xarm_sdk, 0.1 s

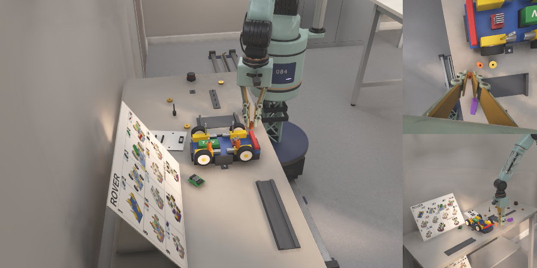R 719 -300 39, 0 0 -100, -26 -97 0, 14. Base. Camera 1847 -574 798, -81 6 -58, 9 100 -3
arm.set_servo_cartesian([718.7, -299.6, 38.5, 179.9, 0.0, -14.8])
arm.set_gripper_position(66)
base.move(0.0, 0.0, 0.0)

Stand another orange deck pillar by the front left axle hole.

arm.set_servo_cartesian([719.1, -299.7, 58.6, 179.9, -0.1, -14.8])
arm.set_gripper_position(0)
